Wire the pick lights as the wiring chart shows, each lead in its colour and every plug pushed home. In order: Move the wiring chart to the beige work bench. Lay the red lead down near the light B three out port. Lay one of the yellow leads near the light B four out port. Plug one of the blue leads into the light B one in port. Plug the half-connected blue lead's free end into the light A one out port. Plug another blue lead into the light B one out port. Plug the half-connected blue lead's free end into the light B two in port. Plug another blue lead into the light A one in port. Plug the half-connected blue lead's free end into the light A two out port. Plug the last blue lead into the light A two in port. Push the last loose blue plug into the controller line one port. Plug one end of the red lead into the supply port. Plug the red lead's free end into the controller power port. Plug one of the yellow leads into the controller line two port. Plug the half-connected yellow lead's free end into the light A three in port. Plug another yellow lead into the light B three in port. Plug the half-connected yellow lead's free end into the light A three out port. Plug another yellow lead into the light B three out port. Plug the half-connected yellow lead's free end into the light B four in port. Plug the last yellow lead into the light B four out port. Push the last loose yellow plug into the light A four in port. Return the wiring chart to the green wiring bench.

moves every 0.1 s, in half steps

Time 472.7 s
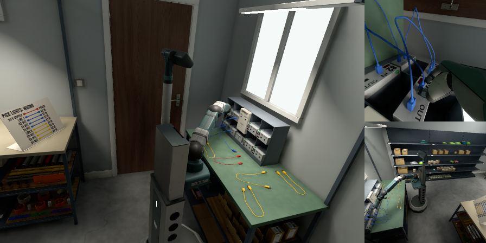C525 R636673683579554529462506592002t517535624i516559626m507545563e568623565

R513502498
R514506499
R516506503
R517506504t502536481i508461477
R516502506
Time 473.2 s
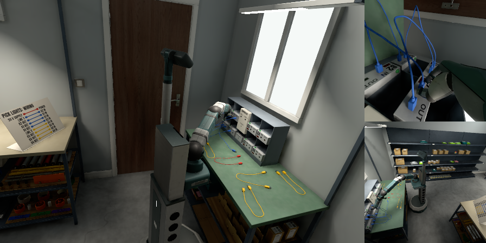C525 R637674684579554529462506593002t517535624i516559626m507545563e569624566

R516498506
hold
R516496503
R519498503
R520500504503502500500
